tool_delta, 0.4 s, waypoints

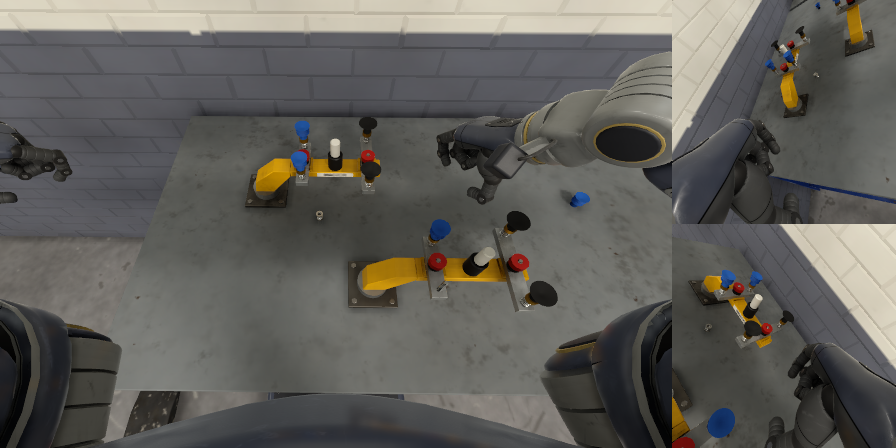R 195 367 292, 0 100 0, -42 0 91, 33, tips 16 14 109, 15 80 110, 6 43 74, -10 40 66, -22 39 60. L -453 359 265, 0 100 0, -82 0 -57, 33, tips 15 -14 109, 15 -80 110, 6 -43 74, -10 -40 66, -22 -39 59. Base. Head 0 60. Camera 595, 0 87 50, 100 0 0

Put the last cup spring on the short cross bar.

R583572517500500556501t499500501i500500500m500500500r500500500l500500499 L499500500500500500501t500500500i500500500m500500500r500500500l500500500 B500500500
